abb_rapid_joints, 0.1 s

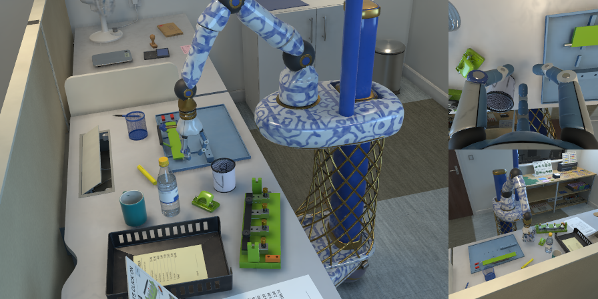R joints -8 39 -1 115 0 25 133, 474 49 116, 1 -1 -100, -58 -82 0, 38, tips 0 -27 147, 23 13 146, -23 13 146. Torso joints 593. Base. Camera 635 1588 1106, -15 -83 -54, -97 22 -6
MoveAbsJ [-8.0,38.9,-1.0,115.1,-0.1,25.4,132.5], vmax, fine, tool0;
g_MoveTo 37.7;
Set_thumb [0.0,-26.9,146.5];
Set_index [23.3,13.3,146.3];
Set_middle [-23.3,13.3,146.4];
Set_torso [593.0];
Set_base [0.0,0.0,0.0];

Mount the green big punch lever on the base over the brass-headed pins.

MoveAbsJ [-1.8,40.7,-3.2,111.0,2.4,28.3,134.5], vmax, fine, tool0;
g_MoveTo 37.6;
Set_thumb [0.0,-26.5,146.5];
Set_index [23.4,13.4,146.2];
Set_middle [-23.4,13.5,146.3];
Set_base [0.1,-0.1,0.0];
